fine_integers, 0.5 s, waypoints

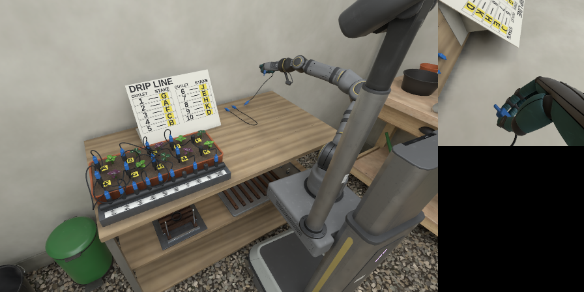R 665 -68 1083, 79 -20 -58, 42 87 27, 8, tips 13 27 105, 18 47 105, 3 48 105. Base. Camera -341 631 1544, 71 -31 -63, -40 -92 0
66501,-6758,108343,6318,20956,540,797,1259,2708,10463,1784,4706,10513,339,4823,10490,0,0,0

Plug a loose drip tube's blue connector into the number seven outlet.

63130,-4848,120139,1107,17994,970,0,1440,4526,9814,1701,3687,10101,367,4273,10226,-1,-1,0
